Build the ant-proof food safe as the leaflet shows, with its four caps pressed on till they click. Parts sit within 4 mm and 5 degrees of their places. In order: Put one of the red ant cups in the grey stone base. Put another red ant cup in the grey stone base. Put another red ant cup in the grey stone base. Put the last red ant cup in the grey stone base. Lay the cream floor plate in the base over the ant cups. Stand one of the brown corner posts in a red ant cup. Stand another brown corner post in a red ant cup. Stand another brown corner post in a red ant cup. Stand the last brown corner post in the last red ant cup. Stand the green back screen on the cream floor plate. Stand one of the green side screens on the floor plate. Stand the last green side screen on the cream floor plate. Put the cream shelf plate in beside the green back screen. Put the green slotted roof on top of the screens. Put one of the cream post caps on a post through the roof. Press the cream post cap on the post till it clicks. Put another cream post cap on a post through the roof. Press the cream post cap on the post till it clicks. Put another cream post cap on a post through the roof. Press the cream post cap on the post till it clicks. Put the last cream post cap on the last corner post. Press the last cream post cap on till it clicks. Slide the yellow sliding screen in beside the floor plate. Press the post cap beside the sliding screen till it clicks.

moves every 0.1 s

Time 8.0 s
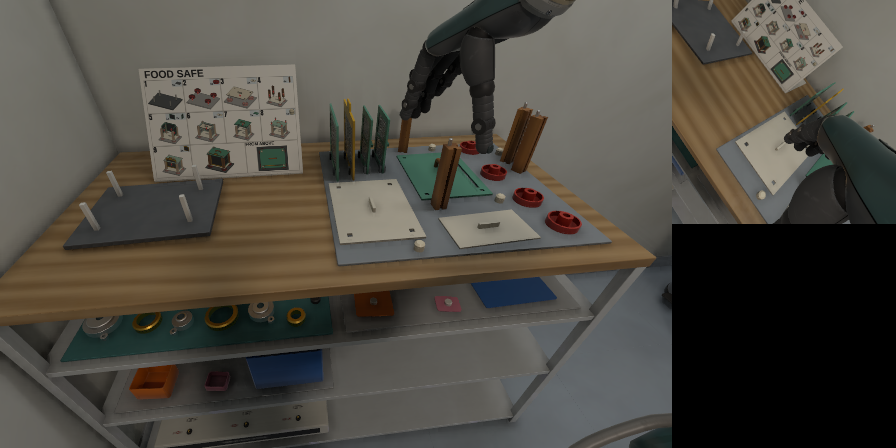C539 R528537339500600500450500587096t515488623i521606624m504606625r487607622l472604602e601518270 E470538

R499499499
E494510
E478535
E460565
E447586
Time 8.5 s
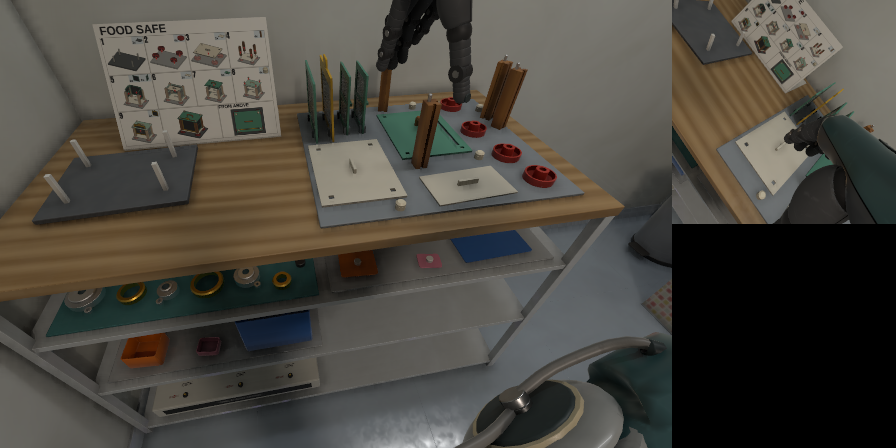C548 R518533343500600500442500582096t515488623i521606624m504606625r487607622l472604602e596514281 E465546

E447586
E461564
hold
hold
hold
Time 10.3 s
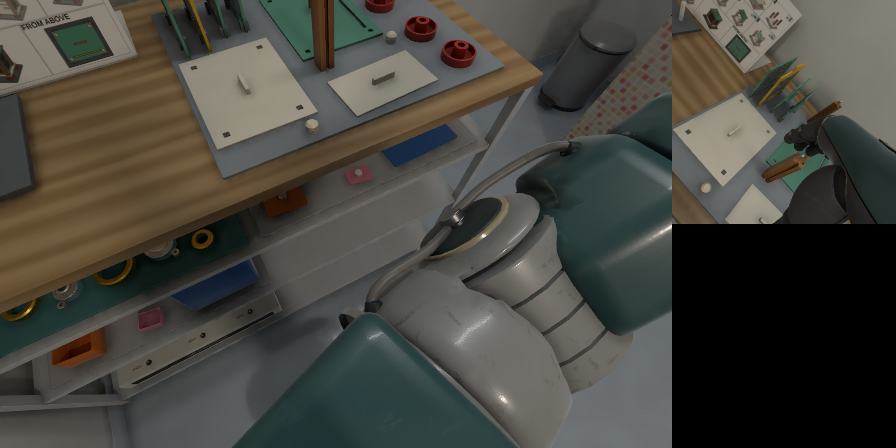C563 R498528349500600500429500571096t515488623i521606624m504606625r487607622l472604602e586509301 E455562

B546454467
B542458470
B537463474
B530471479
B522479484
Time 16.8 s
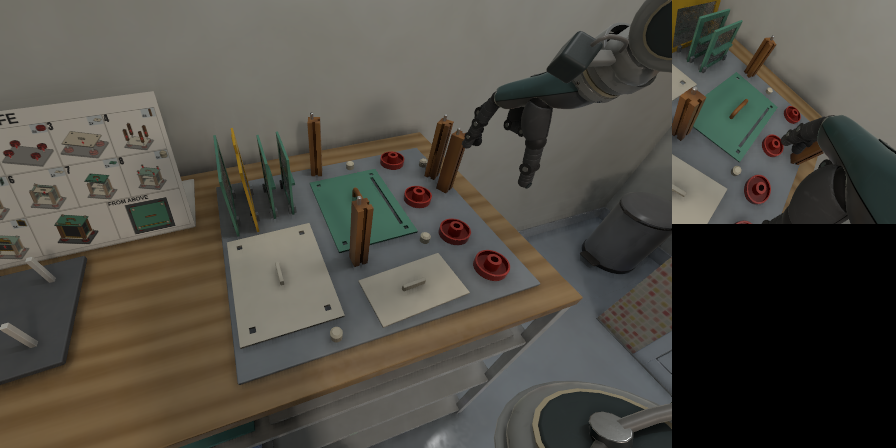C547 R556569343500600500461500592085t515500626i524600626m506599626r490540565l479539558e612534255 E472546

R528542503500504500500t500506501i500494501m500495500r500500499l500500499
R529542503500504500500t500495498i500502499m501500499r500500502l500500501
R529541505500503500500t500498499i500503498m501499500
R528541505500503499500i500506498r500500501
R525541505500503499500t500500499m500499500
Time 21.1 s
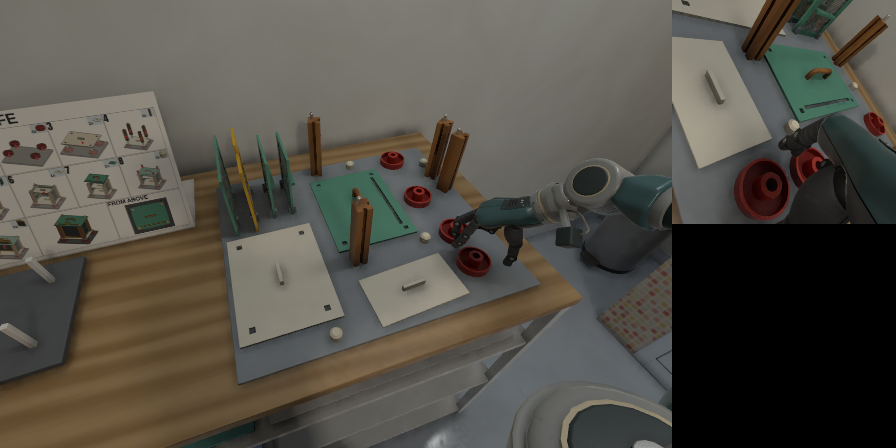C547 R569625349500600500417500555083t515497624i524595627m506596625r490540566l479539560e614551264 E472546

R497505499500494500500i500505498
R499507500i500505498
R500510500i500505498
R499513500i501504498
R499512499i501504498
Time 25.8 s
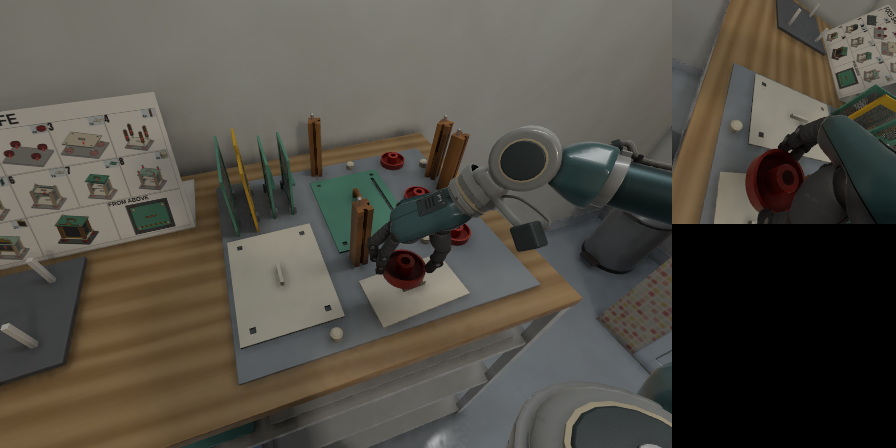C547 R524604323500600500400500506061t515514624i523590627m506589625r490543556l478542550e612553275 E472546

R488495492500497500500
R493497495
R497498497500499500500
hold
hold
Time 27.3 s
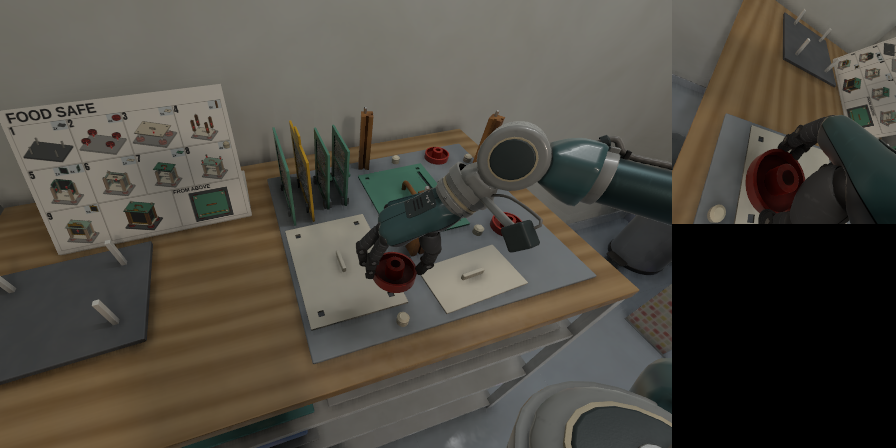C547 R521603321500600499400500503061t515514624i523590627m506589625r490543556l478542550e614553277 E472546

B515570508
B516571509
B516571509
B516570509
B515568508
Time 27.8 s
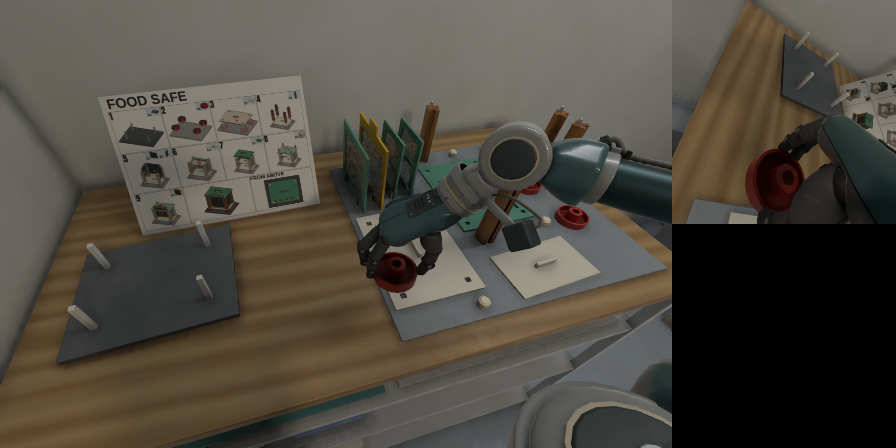C547 R521603321500600499400500503061t516514624i523590627m506589625r490543556l478542550e615553277 E472546

B514564508
B512558507
B511551507
B510543506
B508535504
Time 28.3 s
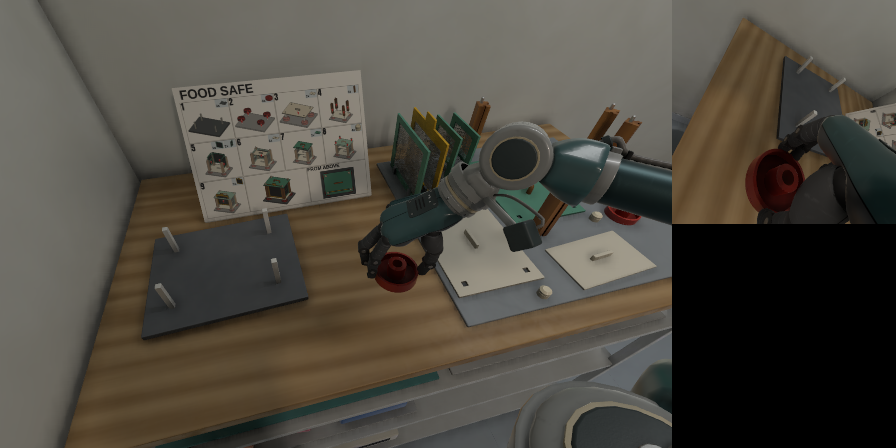C547 R522603322500600500400500503061t516514624i523590627m506589625r490543556l478542550e614553277 E472546

B506525503
Rt499523496 B503515502
hold
hold
hold
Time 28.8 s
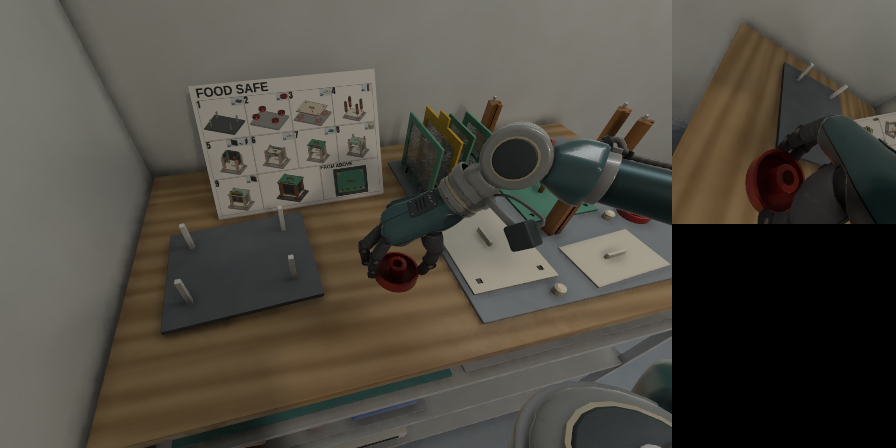C547 R522603322500600499400500503061t516514624i523590627m506589625r490543556l478542550e611553277 E472546

hold
hold
hold
hold
hold
E505500
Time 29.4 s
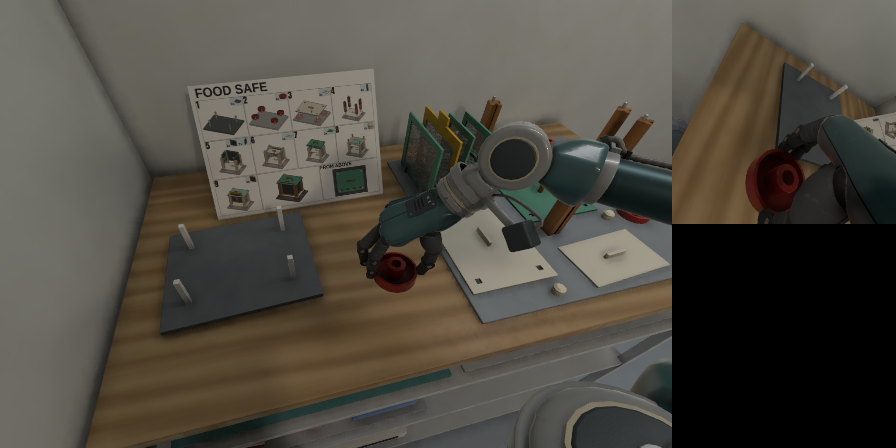C547 R521603321500600499400500503061t516514624i523590627m506589625r490543556l478542550e611553277 E472546

E524500
E552500
E576500
E580501
E560501
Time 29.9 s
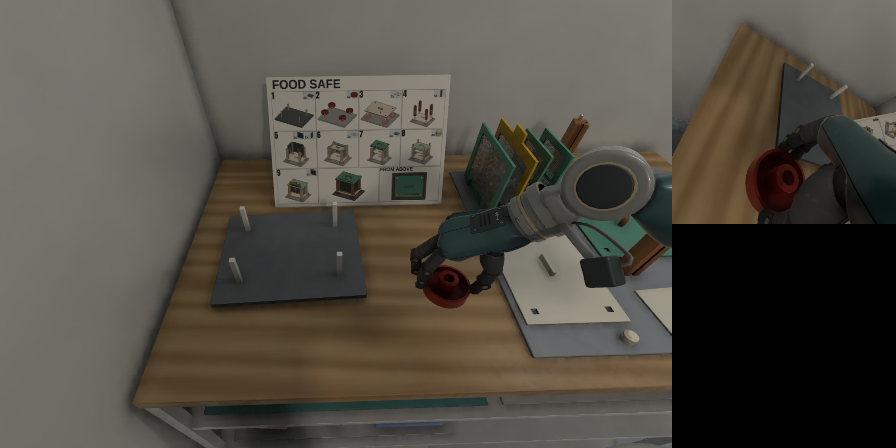C547 R540603315500600499403500523061t516514624i523590627m506589625r490543556l478542550e619553253 E484546

hold
hold
hold
hold
hold
hold
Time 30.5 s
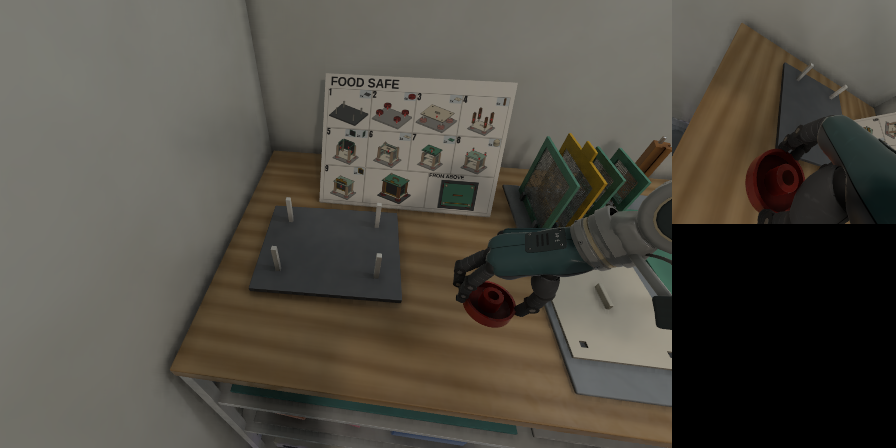C547 R553603307500600499408500539061t516514624i523590627m506589625r490543556l478542550e621553233 E493546

R494500503500499500500
R489500508
R482501515501498500500
R476502520501497499500
R470503525501495499500
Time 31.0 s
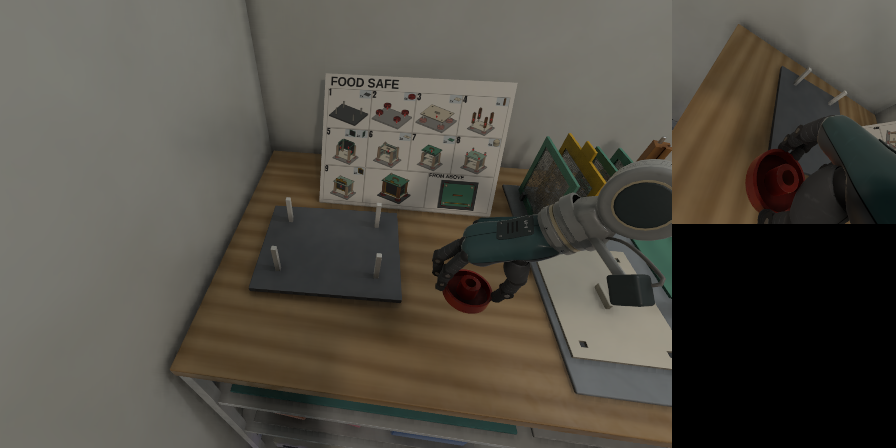C547 R547603312500600500407500536061t516514624i523590627m506589625r490543556l478542550e621556243 E493546

R465503529502495500500
R463503533502495500500t498523496i500496501m501480497
R462503534502495500500
R464503533502495500500
R466503529502495500500
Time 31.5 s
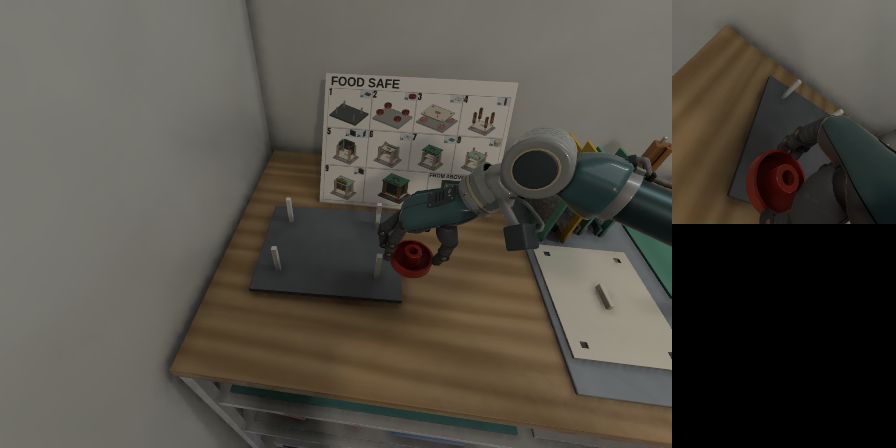C547 R528605330501600502404500526061t514514624i523590628m507589625r490543556l478542550e614563270 E493546

R471503525502496499500e481506535
R476503520502497499500t501523495
R483504514501498500500
R489507509
R494510504501499500500
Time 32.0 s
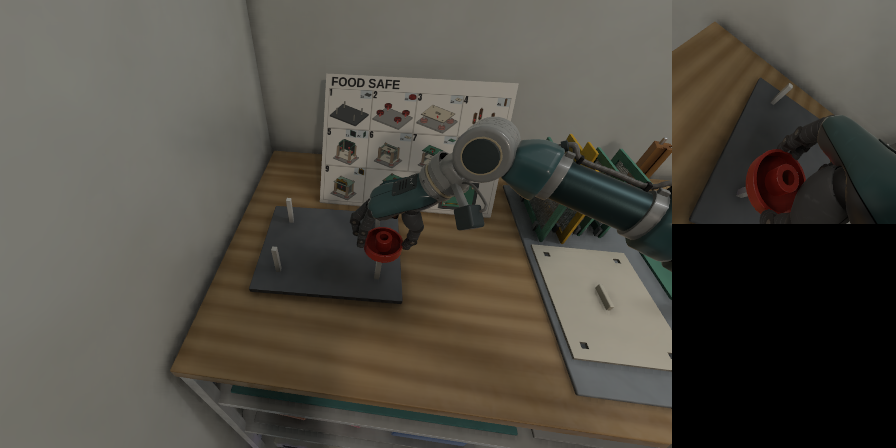C547 R519608339501600503403500522061t514514624i523590628m507589625r490543556l478542550e606567284 E493546

R496512501t502523496
R498511499
R499509499
hold
hold
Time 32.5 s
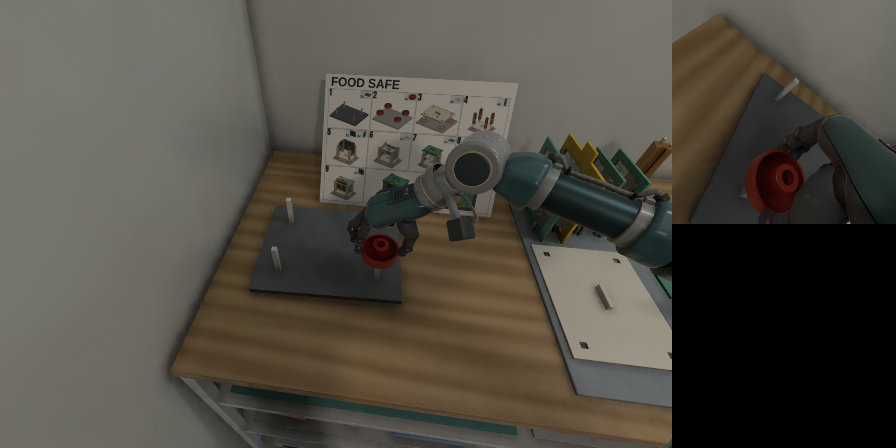C547 R518613339501600504402500522061t515514624i523590628m507589625r490543556l478542550e605569284 E493546

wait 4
R500499498t502523496
hold
hold
hold
R499501499499500501500
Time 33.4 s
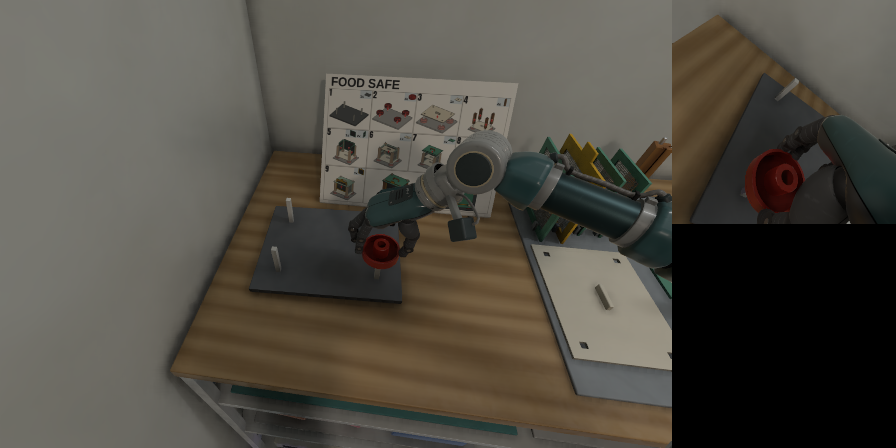C547 R518613339501600504402500522061t516513624i523590628m507589625r490543556l478542550e605568284 E493546

R500502499
R500503500499500501500
R500502500
R500502499499500500500
R500502498499500501500
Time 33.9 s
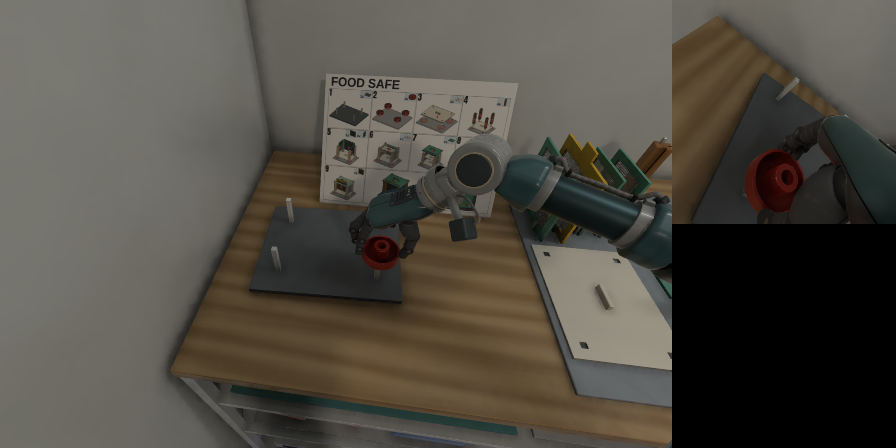C547 R519614339500600502402499522061t516513624i523590628m507589625r490543556l478542550e605569284 E493546

hold
R499500499
hold
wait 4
R498499499
hold
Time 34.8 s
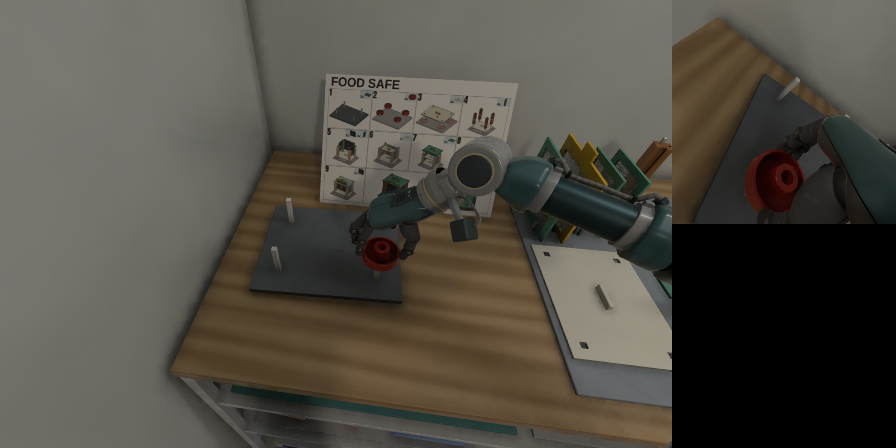C547 R519615339499600502402498522061t516513624i523590628m507589625r490543556l478542550e605569283 E493546

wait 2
R499500499
hold
R499501499
hold
R499501500
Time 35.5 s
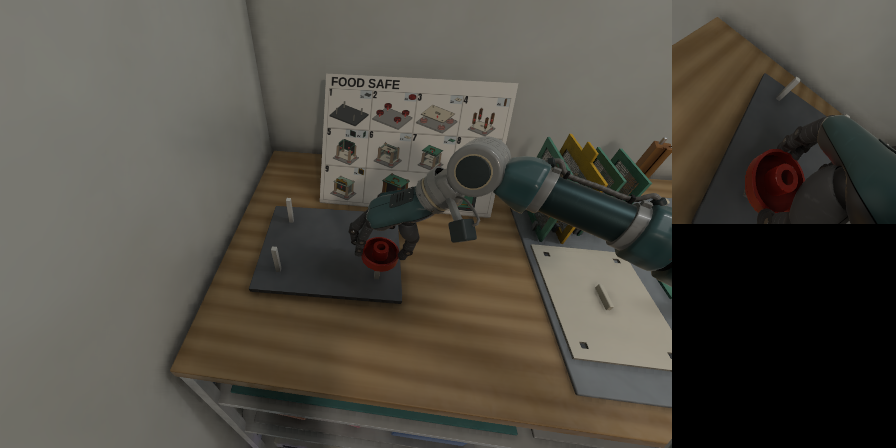C547 R518615339499600502402498522061t516513624i523590628m507589625r490543556l478542550e605570284 E493546

hold
hold
R499500499
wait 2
R499502498
R499505498
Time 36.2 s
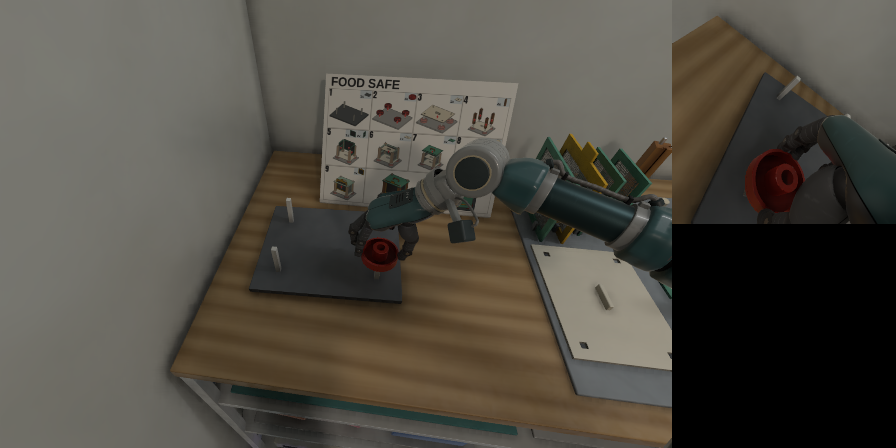C547 R518616339499600502402499522061t516513624i523590628m507589625r490543556l478542550e605570284 E493546

R499508498
R499509499
R499510499
R499511499
R499511499
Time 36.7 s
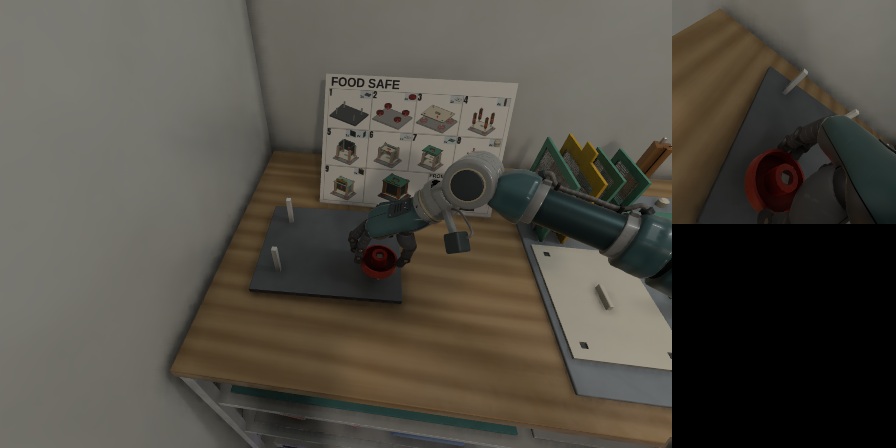C547 R518621339499600502402499522061t516513624i523590628m507589625r490543556l478542550e605572283 E493546

R499511499
R499512499t499523496
R499513499
R499512499
R499512499
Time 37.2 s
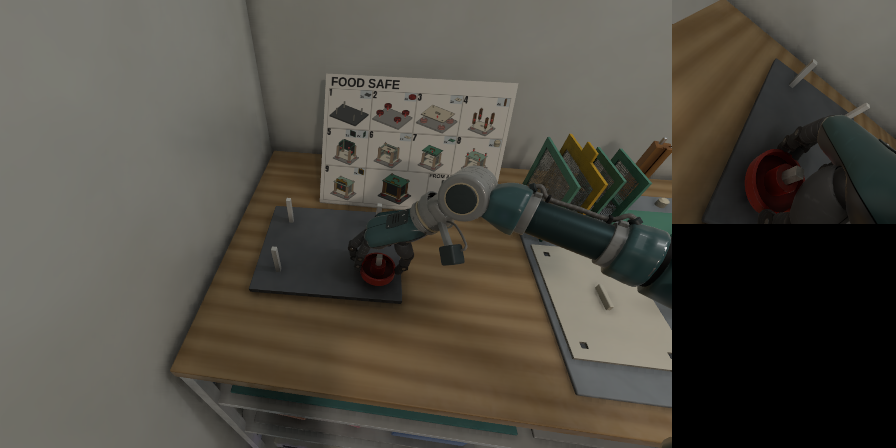C547 R518628340499600502402498522061t515513624i523590628m507589625r490543556l478542550e605574283 E493546

R500511499
R500509499
R500507499
R499506499e500499501
R499504499
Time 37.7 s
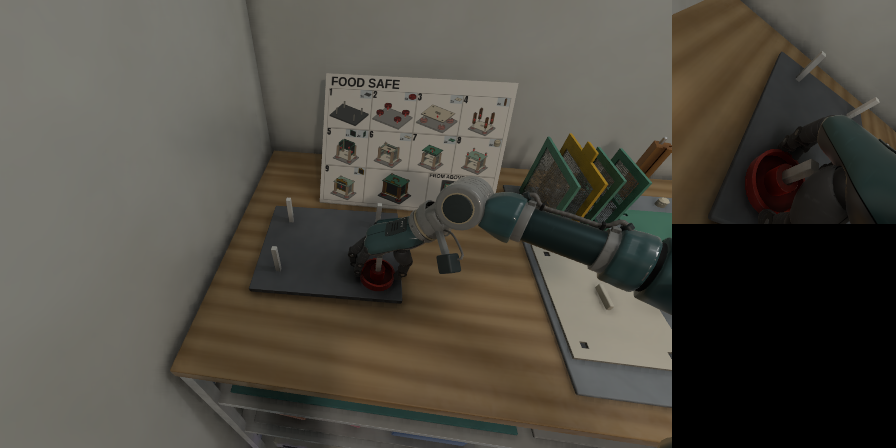C547 R518632340499600502402499522061t515513624i523590628m507589625r490543556l478542550e604575283 E493546

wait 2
Rt500518498i500498500m499485498
Rt500506500i500499500m500495500
Rt500499500i500501500m500501500
Rt500499500i500501500
Rt500499500i500502500m500502500
Rt500498500i500502500m500502500
Rt500493500i500504499m500505500r500499501l500499501
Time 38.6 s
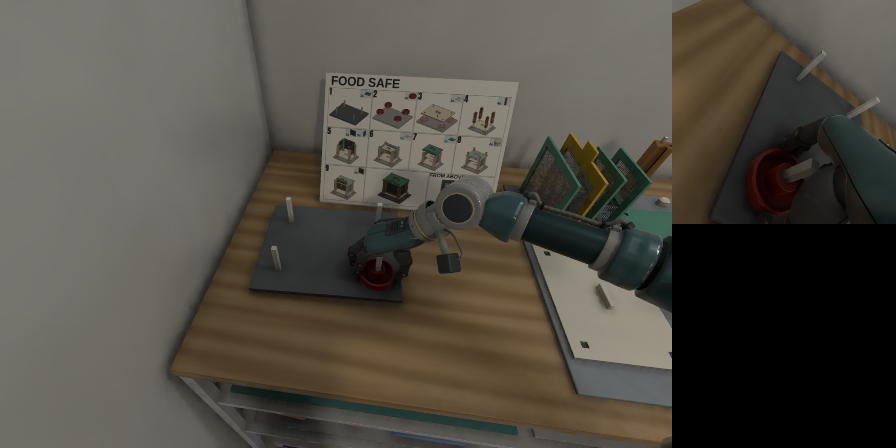C547 R519632340499600502402499522067t515511624i524593628m506592626r490543556l478542550e604574283 E493546

Rt500486500i500508498m500507500r500499502l501497503
Ri500509498m500504500r500498506l500499504
Ri500510497m500501500r500499504l501498504
Ri500507498m500499500r500499507l501499505
Ri500503499r500499505
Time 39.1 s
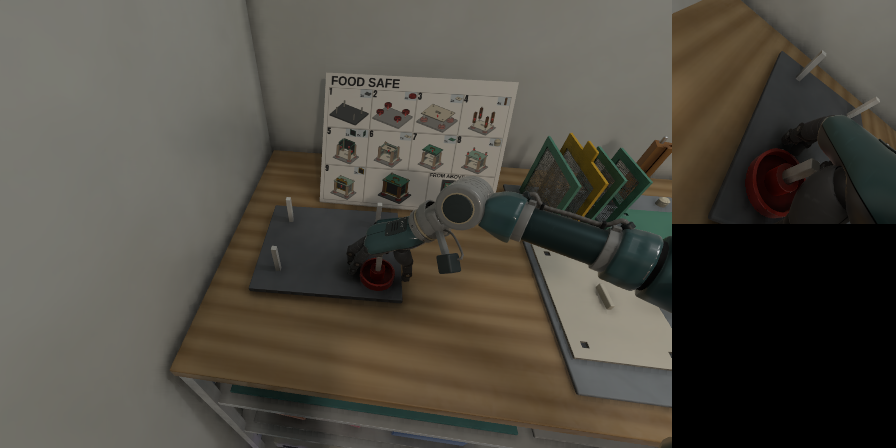C547 R518632340499600502402498522088t515497624i524604625m506597626r490541562l479539556e604574283 E493546

Ri500499500r500499503l500500503
Ri500497501r500500502
Ri500497501r500500501l500500501
R499498499i500496500l500500501
R499492498i500496500
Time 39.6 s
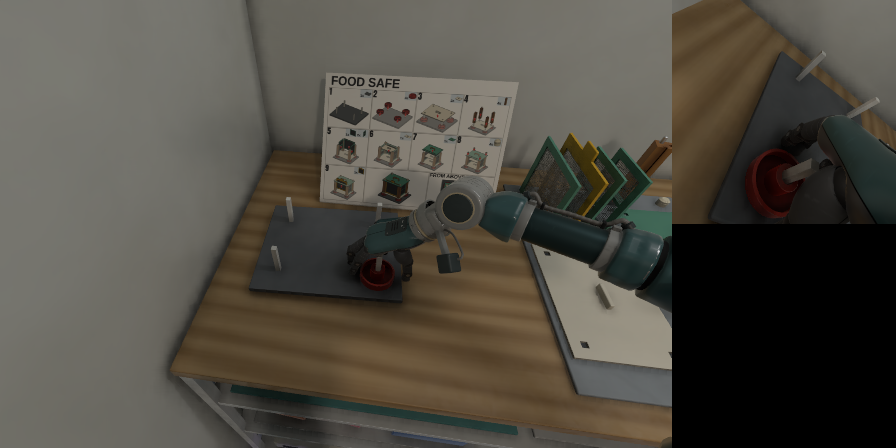C547 R518631340499600502402498522086t515497624i523599626m506597626r490540566l479539559e604574283 E493546

R500484498i500496500
R501473498
R501464499
R501455499
R502451499
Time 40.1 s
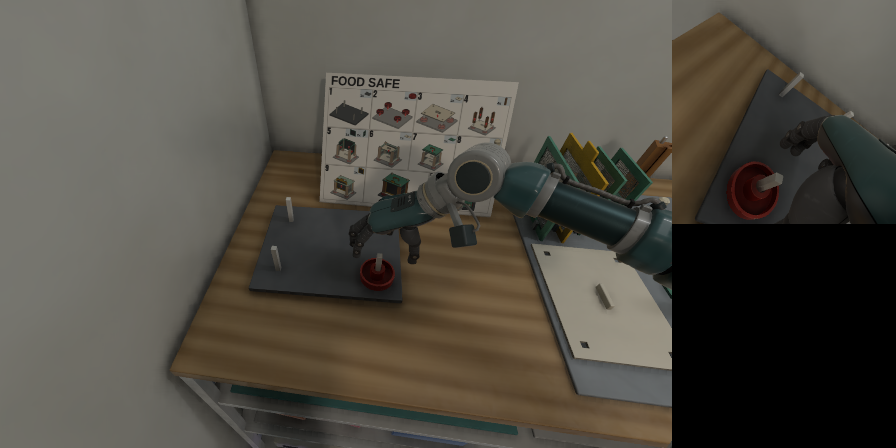C547 R519615339499600502402498522085t515497624i523597626m506597626r490540566l479539559e606570283 E493546

R505452499500501499500
R511458498499502499500
R522469495499505500500e512485484
R534479493499508500500
R543487492500510500500
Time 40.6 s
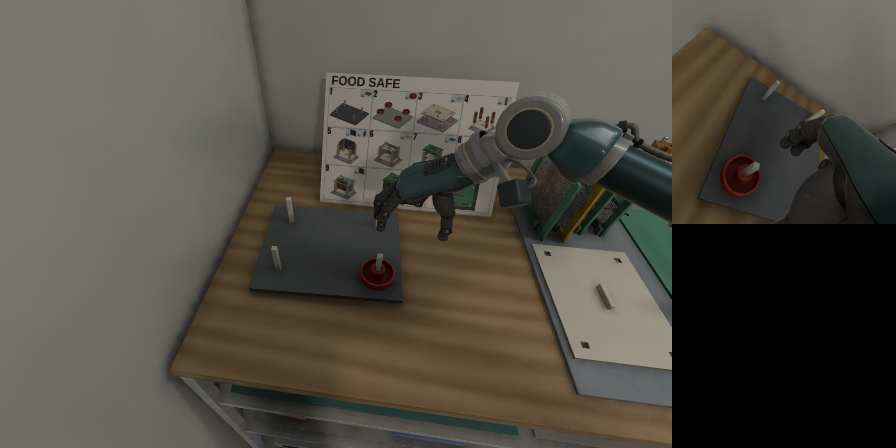C547 R531598338499600501405499530085t515497624i523597626m506597626r490540566l479539559e610563277 E493546

R547491492500510500500
R548493491500511500500
R548492492499511499500
R549492492499510499500
R550493493499510500500
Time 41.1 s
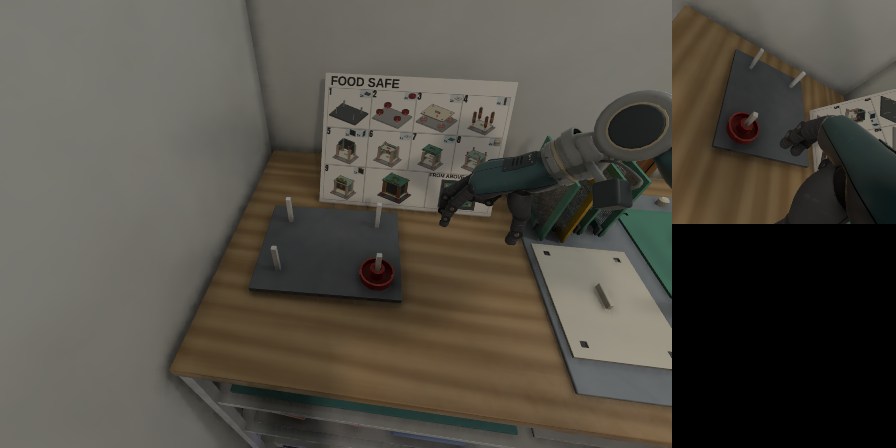C547 R556594334500600501412499547085t515497624i523597626m506597626r490540566l479539559e618559257 E493546

R550492493500510500500
R549491494500510499500
R550491492500510499500
R551491490500511500500
R552490489500511500500
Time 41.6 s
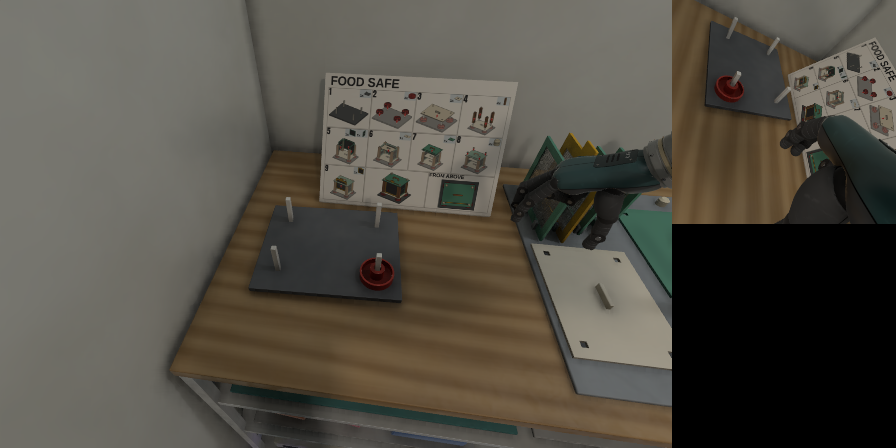C547 R582590330499600501422499563085t515497624i523597626m506597626r490540566l479539559e621555240 E493546

R551490488499510499500
R550491490499510499500e500498481
R548493492499510499500
R543494494500509500500
R538494495500508500500
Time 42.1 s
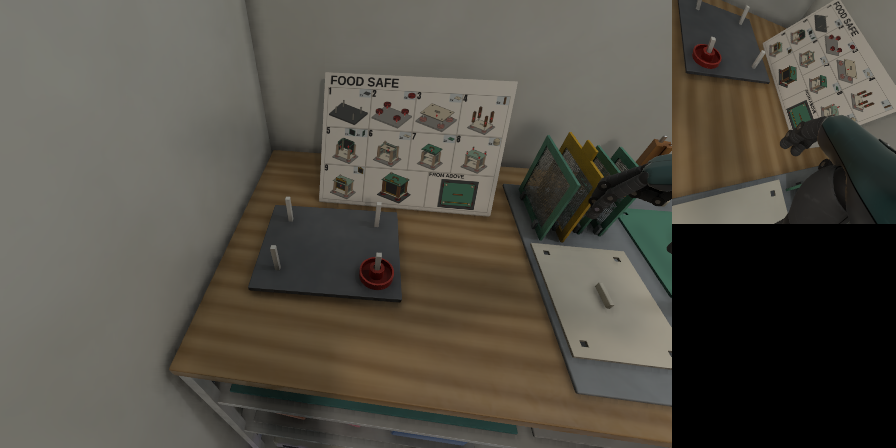C547 R606586326500600500434500575085t515497624i523597626m506597626r490540566l479539559e621553231 E493546

R532495495500507499500
R525495496500505499500
R517496497500504499500
R511497498
R505498499
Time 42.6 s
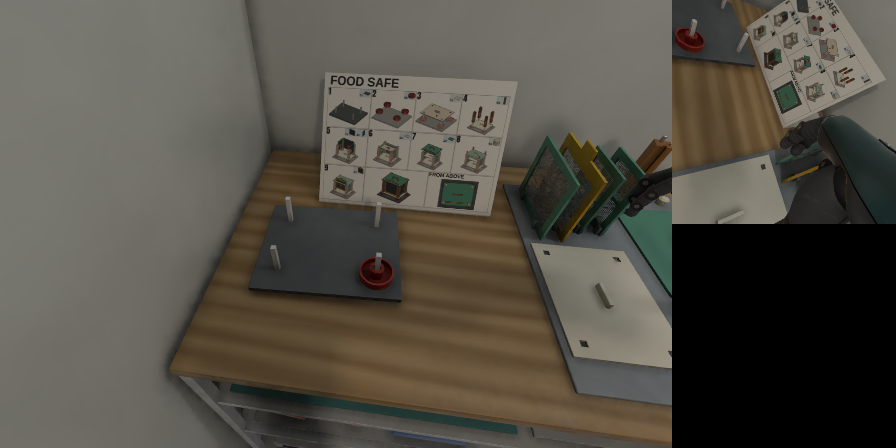C547 R617584325500600500440500580085t515497624i523597626m506597626r490540566l479539559e621552229 E493546

hold
R498499499500500500500
hold
hold
B499497500
B498493500
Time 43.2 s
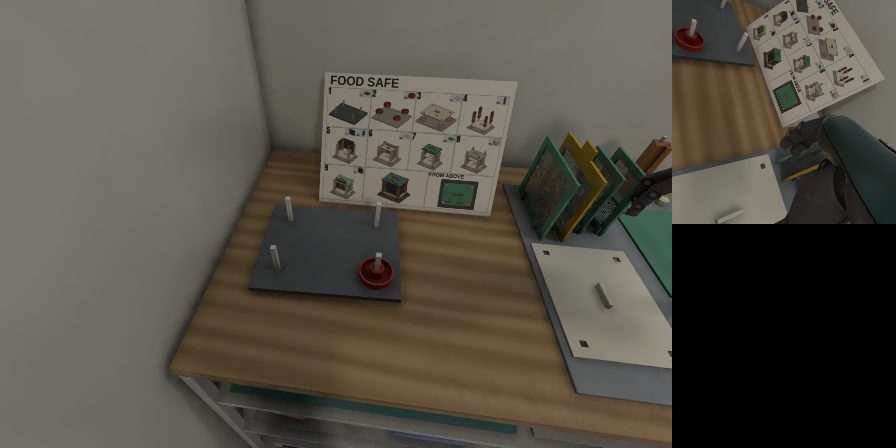C547 R617584325500600500440500580085t515497624i523597626m506597626r490540566l479539559e621552229 E493546

B497487500
B496482500
B494477500
B493473500
B492469500
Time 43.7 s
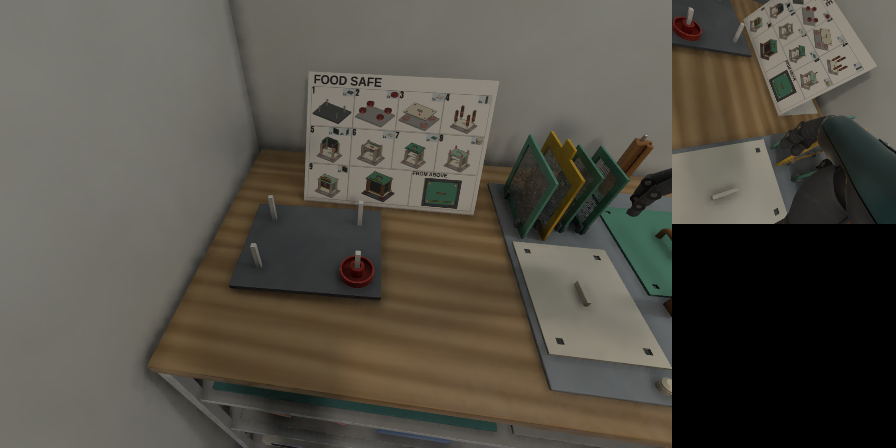C547 R617584325500600500440500580085t515497624i523597626m506597626r490540566l479539559e619552229 E493546

R499499499 B491465500
B490461500
B489457500
B488455500
B488453500
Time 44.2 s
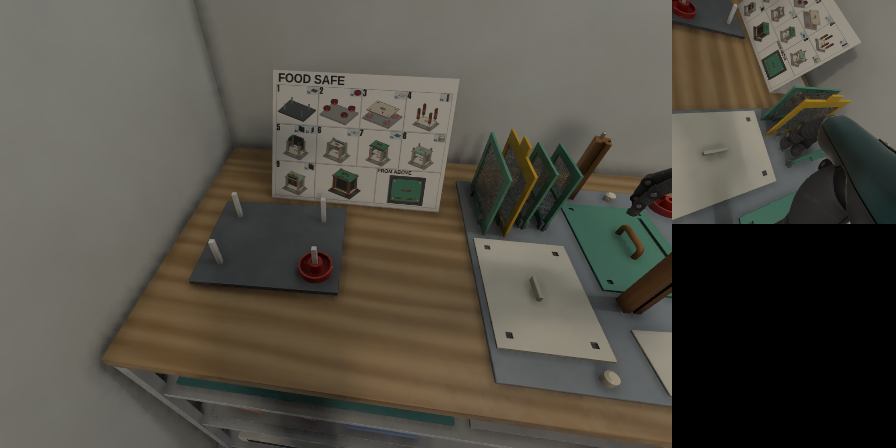C547 R617584325500600500440500580085t515497624i523597626m506597626r490540566l479539559e618552230 E493546

B488451500
B487450500
B487450500
B487450500
B487450500
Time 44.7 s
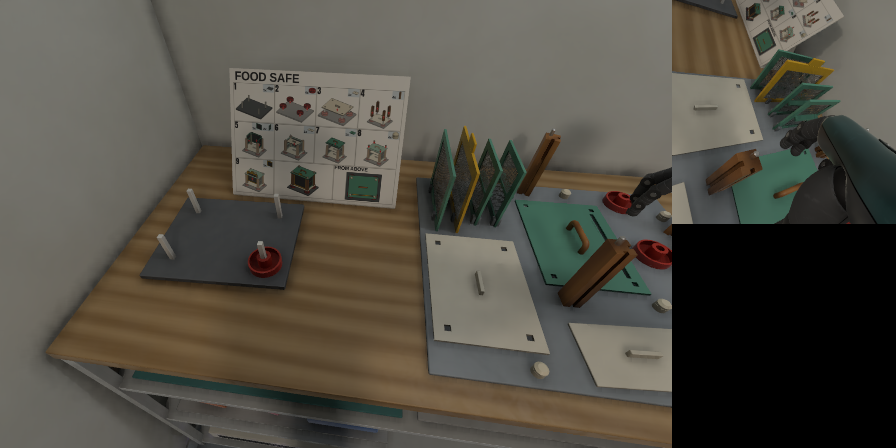C547 R617584325500600500440500580085t515497624i523597626m506597626r490540566l479539559e618552230 E493546

B487451500
B488453500
B489455500
B490458500
B490461500
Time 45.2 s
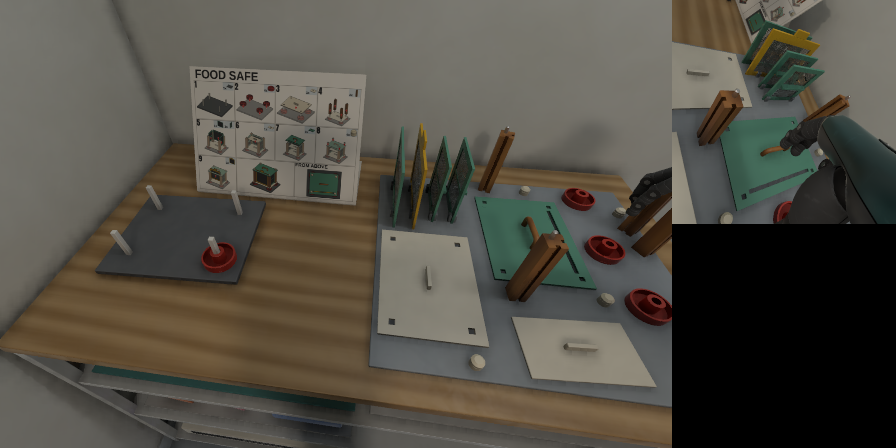C547 R617584325500600500440500580085t515497624i523597626m506597626r490540566l479539559e620552229 E493546

B491465500
B492468501
B493473500
B494477500
B495483500
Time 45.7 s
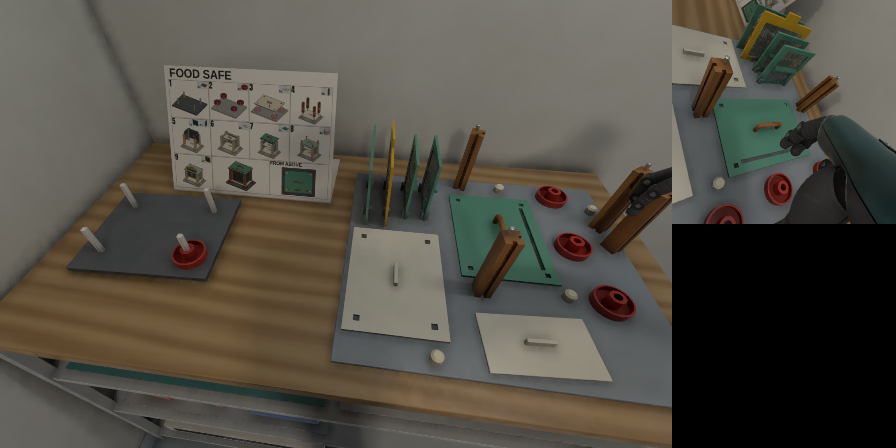C547 R617584325500600500440500580085t515497624i523597626m506597626r490540566l479539559e619552229 E493546

B497487500
B498493500
hold
hold
hold
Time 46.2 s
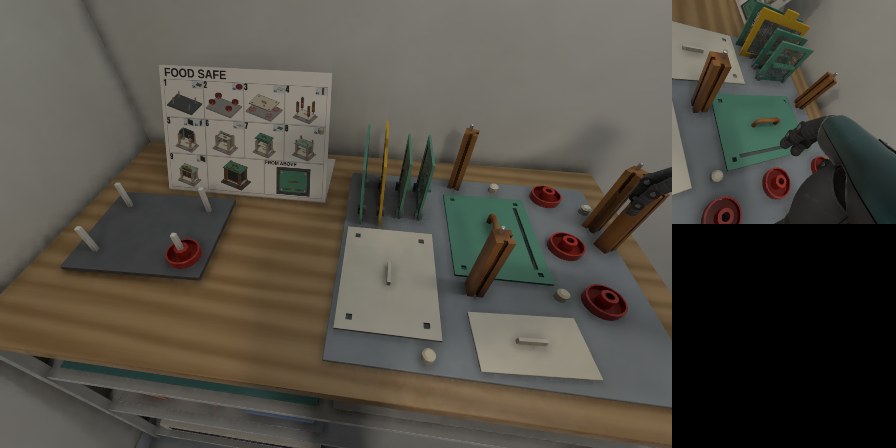C547 R617584325500600500440500580085t515497624i523597626m506597626r490540566l479539559e621552229 E493546

hold
hold
E495499
E474496
E442491
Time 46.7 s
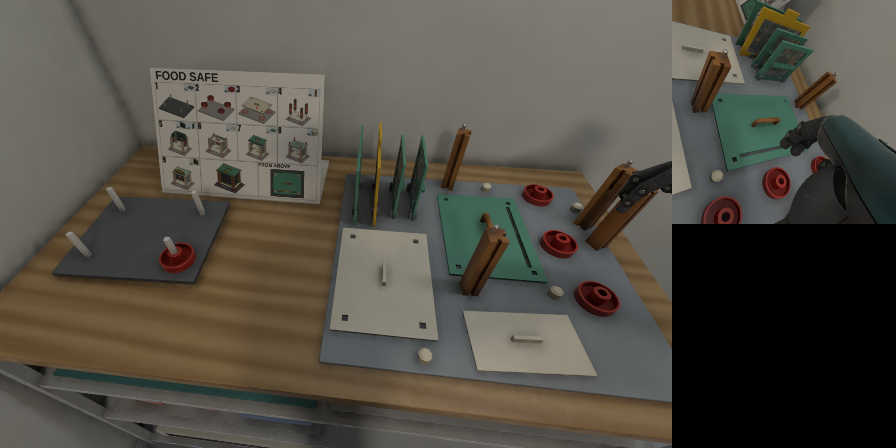C547 R613584331500600500436500577085t515497624i523597626m506597626r490540566l479539559e620552235 E490546

E408486
E385483
E381483
E397485
E430490
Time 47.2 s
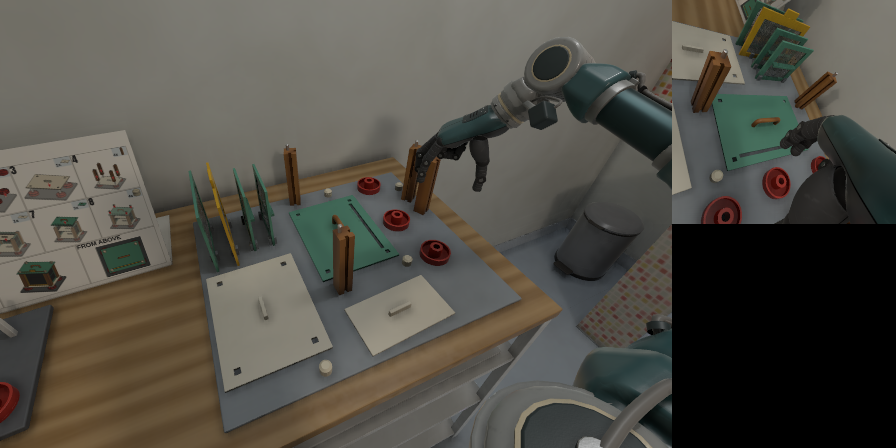C543 R550586373500600500407500537085t515497624i523597626m506597626r490540566l479539559e602554292 E462542

hold
hold
hold
hold
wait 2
R500505498
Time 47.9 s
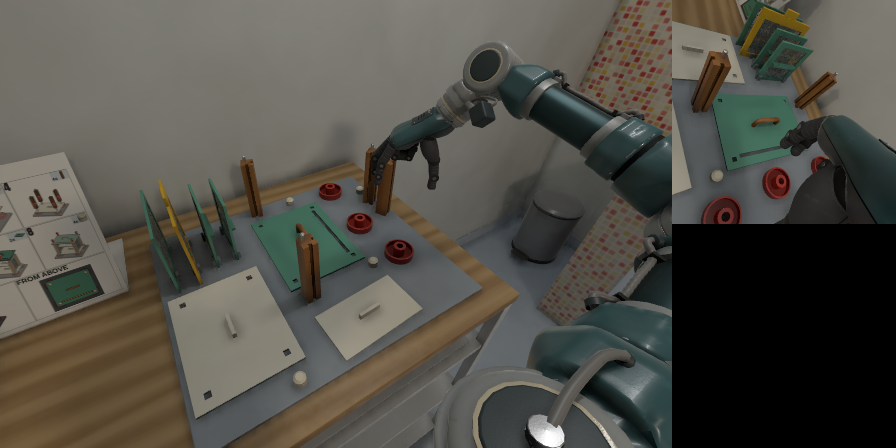C542 R530586378500600500403500525085t515497624i523597626m506597626r490540566l479539559e593554305 E454540

R501512499t500501500
R502522500
R503529501
R505537501
R505541501i500499500m500499500
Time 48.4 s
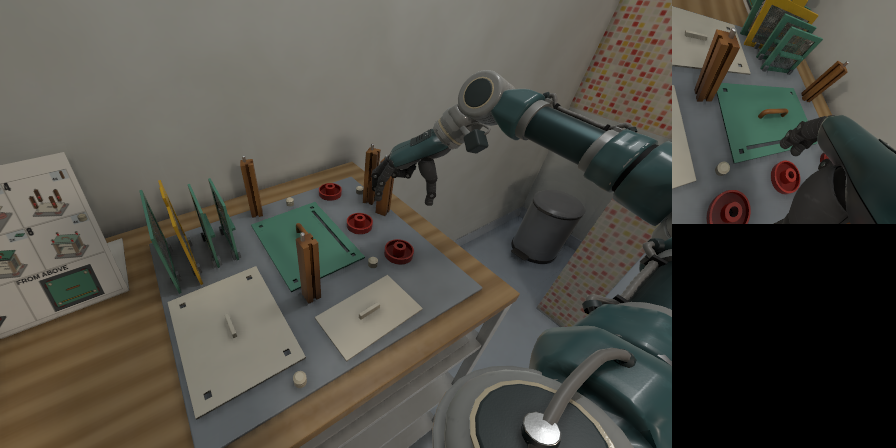C542 R532598379500600500403500524084t515498624i523597626m506597626r490540566l479539559e594554304 E454540

R504544502
R503545502
R503540501
R503534500
R503527500
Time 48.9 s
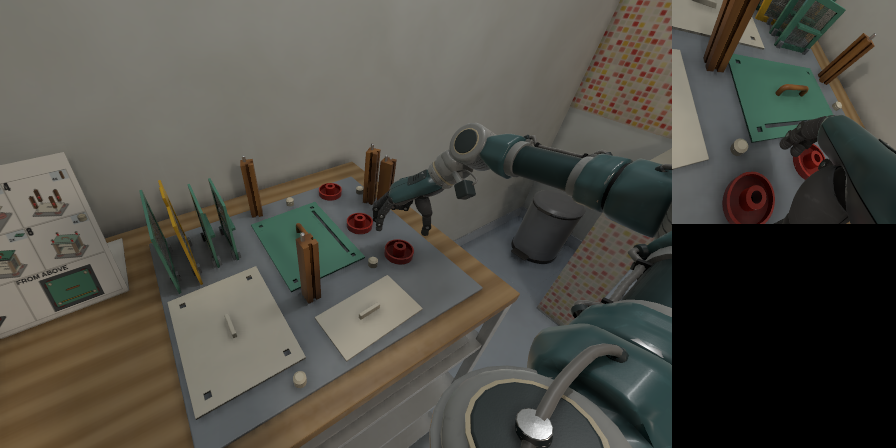C542 R534620380500600500403500524083t515498624i523596626m506596626r490540566l479539559e593554305 E454540

R502522500
R500515500
R500510499
hold
hold
